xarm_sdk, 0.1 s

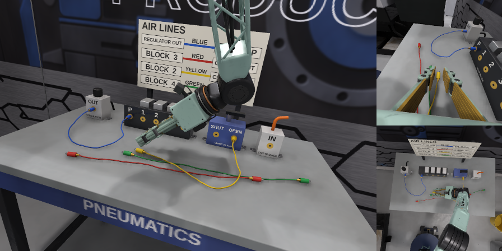R 846 -120 925, 5 75 -66, 100 -7 0, 27. Camera 270 -383 1241, 90 20 -38, 26 -96 11
arm.set_servo_cartesian([846.4, -120.1, 924.8, -179.9, -48.7, 85.7])
arm.set_gripper_position(129)

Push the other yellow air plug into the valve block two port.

arm.set_servo_cartesian([846.3, -119.2, 916.8, -179.9, -48.7, 86.2])
